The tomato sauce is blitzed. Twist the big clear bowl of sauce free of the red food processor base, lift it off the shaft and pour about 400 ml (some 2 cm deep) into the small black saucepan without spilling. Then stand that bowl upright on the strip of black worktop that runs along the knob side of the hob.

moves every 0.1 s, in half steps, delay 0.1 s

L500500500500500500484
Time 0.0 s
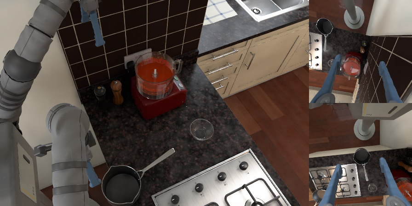C556 R455709332500600500452500588124e461673254 L451679446500600500452500588124e409658389

R503500495500502500500 L508508507500494500500
R505500487500506500500 L519520515500486500469e520512509
R513500473500514500500 L539538528501474498500e535524515
R518500458500522500500 L553554540502462496469e543530521
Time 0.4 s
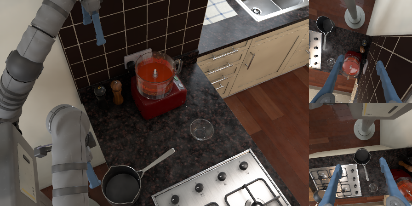C556 R455709331500600500455500589124e461673252 L453682448500600500446500584093e412660390

R524500443500528500500 L564564553503452495500e552538526
R528500431500532500500 L571570561506448494484e553542529
R529500425500536500500 L576574569509442491500e560552528
R533500422500538500500 L580578575513438489483e569566524
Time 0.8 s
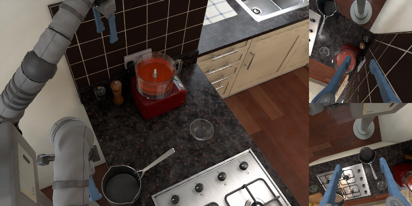C556 R460709320500600501471499596124e459676242 L465693458503600503424500565062e421667395

R529500425500536500500 L582578579518432487500e578580520
R528500431498534499500 L582578583523430487500e579592518
R522500443497528501500 L580572580529434488500e575594513
R517500459497520501500 L572566573533440490500e565592506
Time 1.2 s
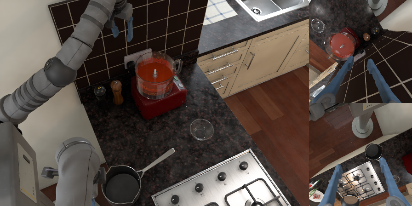C556 R465709308500600501492499600124e455679232 L478706472505599516405500530046e434681400

R512500474498512499500 L561552560533450493500e556586498
L547542544534460496500e549582494
L535530532531470501500e543578492
R500500500500500500500 L527526521529476505500e538574489
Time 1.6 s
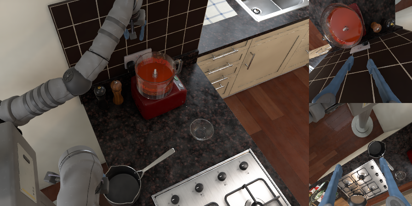C556 R466709305500600500497500600124e454679230 L486714480502594533400500506046e440692401

L521522516533482511500e535578485
L517522511539486517500e537588479
L511518506545496527500e537604470
L507514504551508537500e535622464
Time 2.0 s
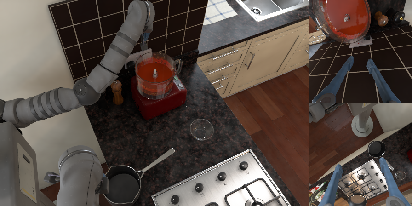C556 R466709305500600500497500600124e454679230 L490718483489584554401491494046e448709398

L502506501550522546500e530630462
L500500500546536550500e521632466
L500496500535546553500e513624473
L501496503526552553500e506616485
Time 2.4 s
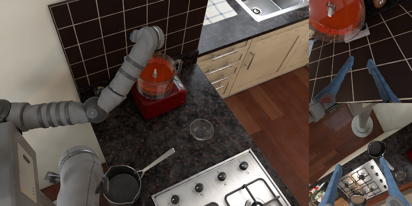C556 R466709305500600500497500600124e454679230 L490719483481562576407465506046e453731392

L501498503519556553500e499604497
L501500503514556553500e495596509
L502500501512558554500e490588519
L504500502510558553500e488578530
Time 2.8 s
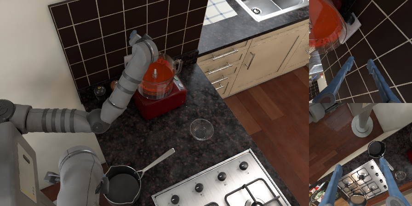C556 R466709305500600500497500600124e454679230 L491718483492549587428437529046e452748392

L504500502510558553500e485572540
L504500502510558553500e483564548
L504500500510558553500e482556550
L504500500510558553500e485544533
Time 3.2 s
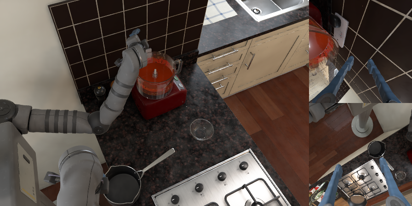C556 R466709305500600500497500600124e454679230 L491718483508544589464417544046e449760399

L503502499512558554500e489536517
L504502497514558553500e488532518
L502502496517556552500e489530517
L504502497517556552500e490524510
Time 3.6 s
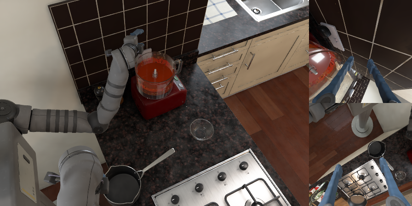C556 R466709305500600500497500600124e454679230 L492719483525542587507409542046e447766403

L503502495520556552500
L503504495522558553500
L501508494522558551500
L501510494525556550500
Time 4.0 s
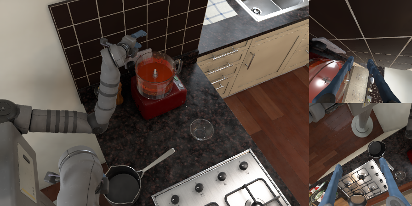C556 R466709305500600500497500600124e454679230 L493719482541542581546414522046e446768402

L502514492528556549500
L503516490528556549500
L503520490528556549500
L504522488531556548500
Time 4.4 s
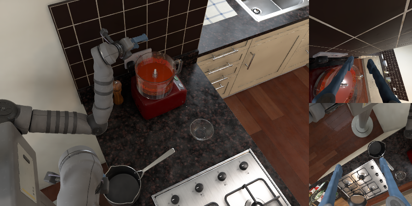C556 R466709305500600500497500600124e454679230 L493722481554543572571430489046e445770403

L508528486532556547500e491514520
L509530484532558545500
L509528484529552539500
L508524486522542530500
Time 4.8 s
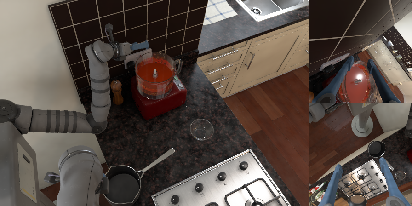C556 R466709305500600500497500600124e454679230 L494726478564546561577456453046e444773406

L506516489515528519500
L503510495
hold
hold
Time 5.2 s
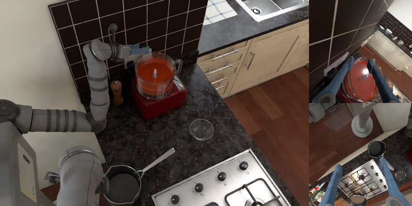C556 R466709305500600500497500600124e454679230 L495729477567548556574466442046e443774408

hold
L500504500
L500512500499500502500
L499526502
L498538504498502504500
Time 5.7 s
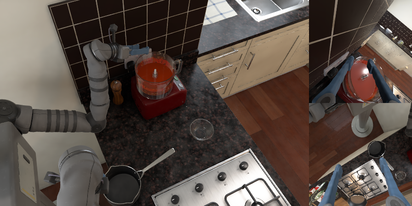C556 R466709305500600500497500600124e454679230 L495730477567549556574466442046e442775407

L497554505496502503500
L498566508495502504500
L498574508494502503500
L499576511493502505500
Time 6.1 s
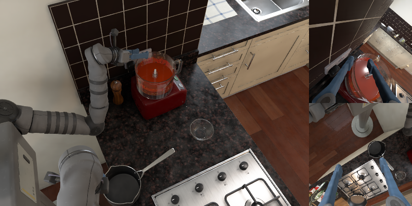C556 R466709305500600500497500600124e454679230 L494741478567551554574466442046e439781406

L497568510
L498556508495502504500
L499540506
L501528503
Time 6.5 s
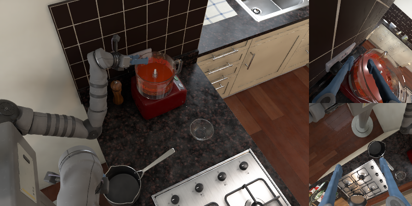C556 R466709305500600500497500600124e454679230 L494751479566554552574466442046e436787405

hold
L500506500
hold
L500500500499500502460
L500500500499500502460
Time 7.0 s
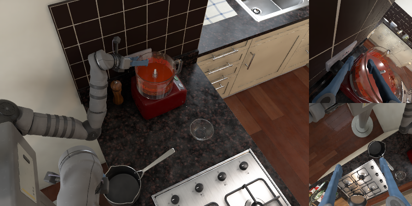C556 R466709305500600500497500600124e454679230 L494753480566555552574466442046e436788404

L500500500500500500460
hold
L500500500500500500460
L500500500500500500478
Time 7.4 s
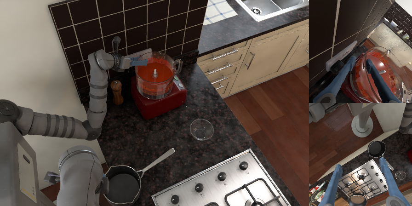C556 R466709305500600500497500600124e454679230 L494753479566555551574466442011e436788404

hold
hold
hold
hold
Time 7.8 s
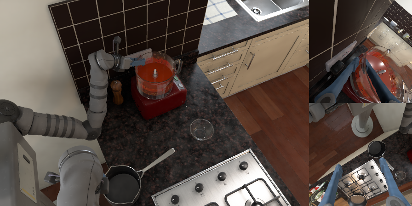C556 R466709305500600500497500600124e454679230 L494753479566555551574468441010e436788405

L498500499497496496500
L496498498497492496500
L492498493497486496500
L488498489497478496500
L483500482496472495500e499508468
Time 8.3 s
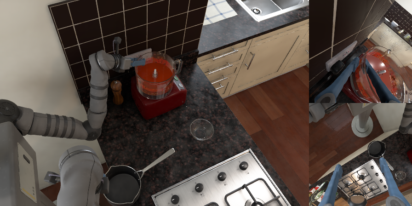C556 R466709305500600500497500600124e454679230 L494753479563555554576468443010e436788403

L480498478496466495500e495514477
L479500475496464495500e491516488
L480500473496462495500e491514488
L483500473497462496500e493512492
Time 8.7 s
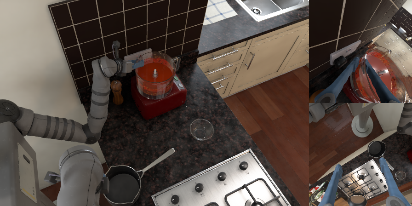C556 R466709305500600500497500600124e454679230 L491753476552555565585468458010e435790400

L485500474498462495500e495508497
L488500475498466495500e497504496
L491500479498472495500
L494500485498478495500
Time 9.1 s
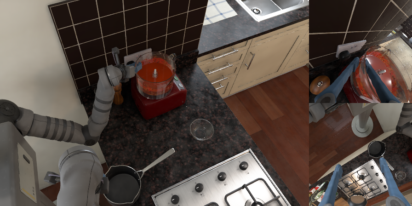C556 R466709305500600500497500600124e454679230 L489753472538555574592468477009e434791398

L496500491498486495500
L498500495498492495500
hold
hold
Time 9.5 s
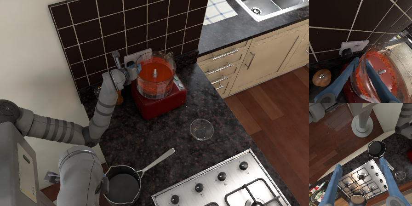C556 R466709305500600500497500600124e454679230 L488753470532555577593468484009e435790397

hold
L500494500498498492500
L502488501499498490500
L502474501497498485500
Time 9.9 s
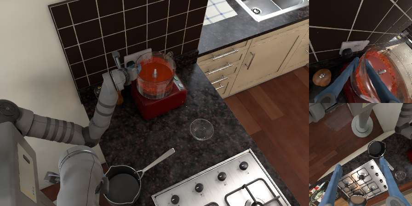C556 R466709305500600500497500600124e454679230 L488753470532556577593468484009e435790397

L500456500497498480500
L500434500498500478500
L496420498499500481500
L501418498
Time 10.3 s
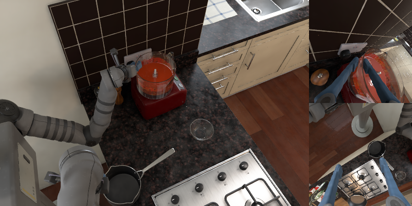C556 R466709305500600500497500600124e454679230 L488745470537554576590460485014e439785397

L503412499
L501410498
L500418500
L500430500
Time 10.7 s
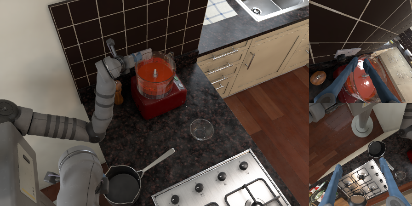C556 R466709305500600500497500600124e454679230 L489731470538553576589457485017e445772396

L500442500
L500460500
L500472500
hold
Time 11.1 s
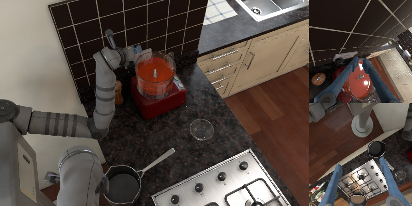C556 R466709305500600500497500600124e454679230 L488721470538553576589457486000e448764395

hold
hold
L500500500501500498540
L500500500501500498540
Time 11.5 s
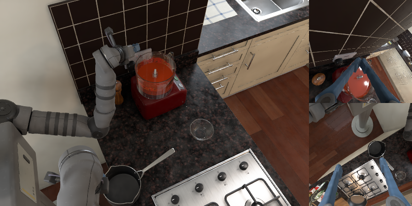C556 R466709305500600500497500600124e454679230 L488720470538553576589457486000e448764395

L500500500500500500540
L500500500500500500538
hold
hold
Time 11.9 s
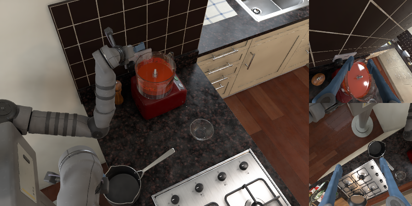C556 R466709305500600500497500600124e454679230 L488720470538553576589457485046e448764395

Le499502506
L500506500499502502500e499504511
L500514500497504505500e496508516
L501528498495510509500e494514515
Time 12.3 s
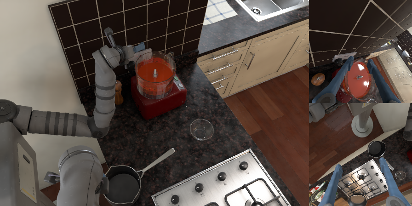C556 R466709305500600500497500600124e454679230 L488720470538553576589457485046e448764397

L502544496493516512500e494518506
L502560496491520516500
L503574499490520515500
L502584501489516512500
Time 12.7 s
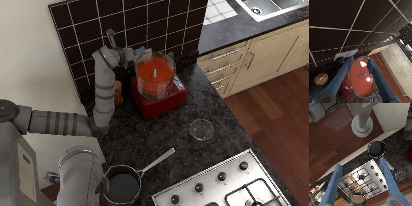C556 R466709305500600500497500600124e454679230 L489728470541559570590463479046e447768397

L503590504489510508500
L502592505491506504500
L501588507492504502500
L500578509492502502500
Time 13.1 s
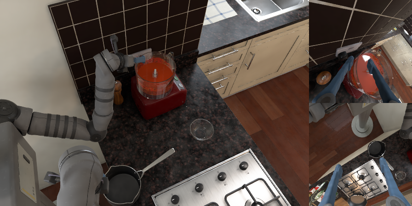C556 R466709305500600500497500600124e454679230 L489743470542564564590466475046e443777396

L500564509
L501546507495502502500
L500530504
hold
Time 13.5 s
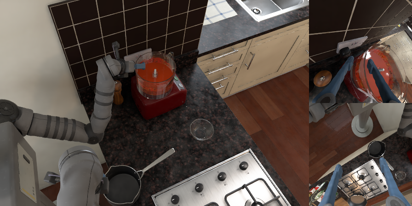C556 R466709305500600500497500600124e454679230 L489754472542567561591466475046e439783398

L499506502
hold
L500500500500500500460
L500500500500500500460
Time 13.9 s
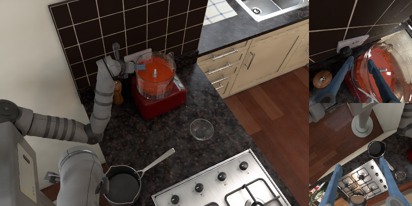C556 R466709305500600500497500600124e454679230 L489755472542567561591466475046e439784398

L500500500500500500460
L500500500500500500463
hold
hold
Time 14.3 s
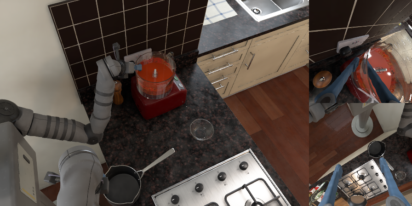C556 R466709305500600500497500600124e454679230 L489755472542568561591466475010e439784398

L500500500
hold
hold
L500500500499496497500
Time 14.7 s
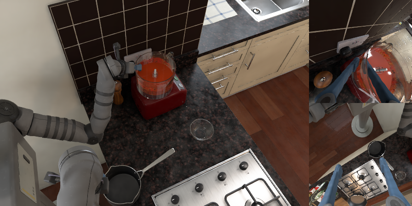C556 R466709305500600500497500600124e454679230 L489755472542568561591467474009e439783397

L499500497499492497500
L497500494499488497500
L496500491498484495500
L498500492498486495500
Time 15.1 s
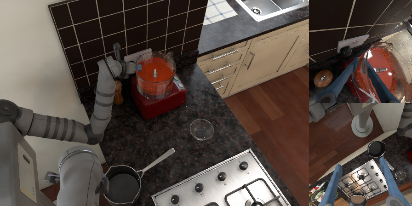C556 R466709305500600500497500600124e454679230 L489755471539568562592468477009e440783396

L498500495498488495500
Le496506507
hold
hold
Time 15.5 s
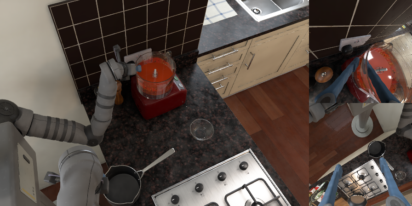C556 R466709305500600500497500600124e454679230 L488755470536568564593468482009e439783396

hold
L499498502
L500494500
L500486500498498492500
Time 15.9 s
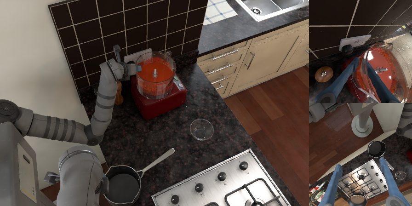C556 R466709305500600500497500600124e454679230 L488755470536568564593468482009e439783396

L500476500497498489500
L500466500498498487500
L500460500500498484500
L499466497
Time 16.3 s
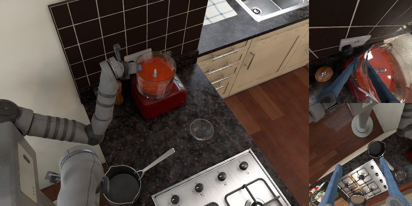C556 R466709305500600500497500600124e454679230 L489753470536569563593467483010e441780396

L498472499
L497476496499500488500
hold
L498486495498500487500
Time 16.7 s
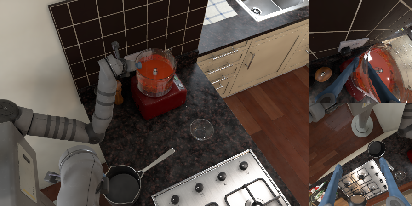C556 R466709305500600500497500600124e454679230 L489749470537567564592465483010e442779396

L499490497499500486500
hold
L499492497499500488500
hold
